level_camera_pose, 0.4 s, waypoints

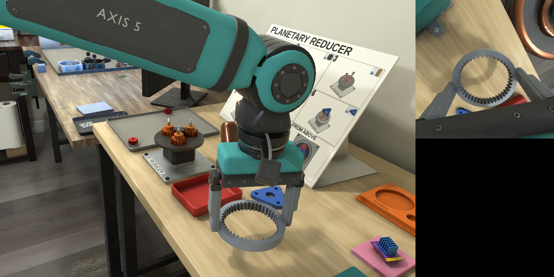R 83 334 421, 0 100 0, -98 0 -17, 102. Camera 394, 2 43 90, 100 -5 0
R521584355500600500402500483102

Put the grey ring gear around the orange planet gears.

R519575359500600500402500482092
